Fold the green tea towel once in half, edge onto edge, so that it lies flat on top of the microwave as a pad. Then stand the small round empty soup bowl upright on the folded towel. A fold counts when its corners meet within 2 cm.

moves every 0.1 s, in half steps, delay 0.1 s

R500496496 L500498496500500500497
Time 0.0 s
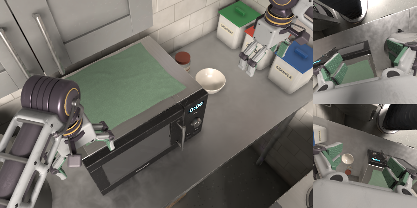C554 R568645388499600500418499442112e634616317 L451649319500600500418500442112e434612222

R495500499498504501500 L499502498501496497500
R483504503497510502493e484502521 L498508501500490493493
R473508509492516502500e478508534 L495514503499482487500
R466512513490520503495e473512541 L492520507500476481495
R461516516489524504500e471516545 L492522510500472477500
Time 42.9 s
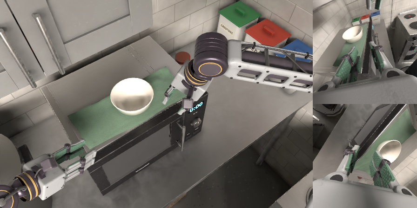C554 R509660366472594517418467547040e622629340 L444667329558544569575504435034e405648189

hold
hold
hold
L504496495
L505496497
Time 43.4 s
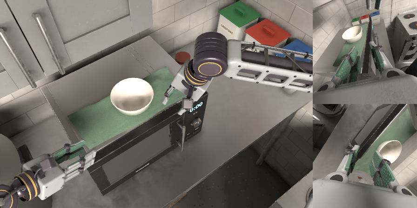C554 R509660366472595516418468547040e622629340 L444667329558544569575504434034e405648189

R503498498
hold
hold
hold
hold
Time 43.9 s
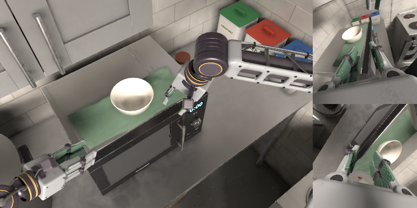C554 R509660366472595516418468547040e622629340 L445667329558544569575504434034e405648189

hold
hold
hold
hold
hold
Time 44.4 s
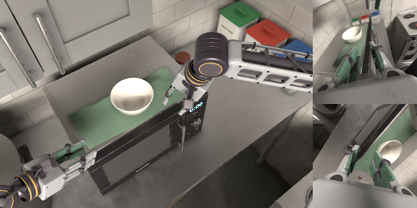C554 R509660366472595516418468547040e622629340 L445667329558544569575504434034e405648189

done
